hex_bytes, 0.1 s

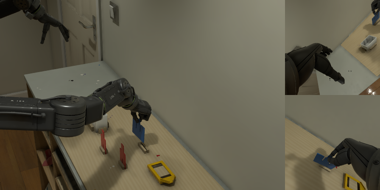R -5 776 1242, -7 98 19, 91 -1 42, 0, tips 13 33 104, 14 43 105, 5 37 55, -8 34 50, -18 33 46. L -353 582 1539, 0 100 0, -95 0 -31, 81, tips 13 10 103, 18 -89 104, 3 -90 105, -11 -90 102, -24 -88 86. Base. Camera 1767, 0 48 88, 100 -1 0

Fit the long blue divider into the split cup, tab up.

8FE7867D37EC80F832FFF800800800800800800800800800800800800800800800800800800800800800000800800800800800800800800800800800800800800800800800800
